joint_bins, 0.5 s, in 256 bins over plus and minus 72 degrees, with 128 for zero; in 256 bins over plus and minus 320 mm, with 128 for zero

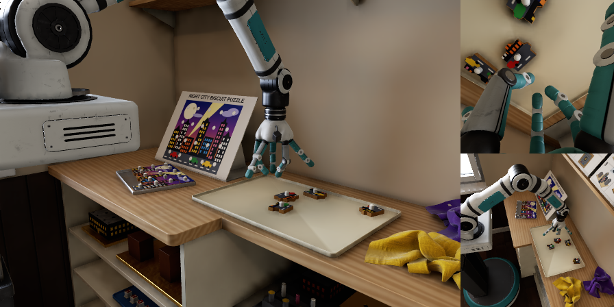R joints -8 52 87 0 41 -77, 652 85 76, -1 0 -100, 9 100 0, 25, tips 0 -20 147, 113 -37 129, 12 16 147, -12 16 146, -111 -36 131. Torso joints 776. Base. Camera -81 -649 371, 60 77 -23, 79 -62 0

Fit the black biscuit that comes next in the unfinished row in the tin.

141 149 91 128 143 133 39 128 128 128 128 128 128 128 128 128 128 128 128 128 128 128 128 128 128 128
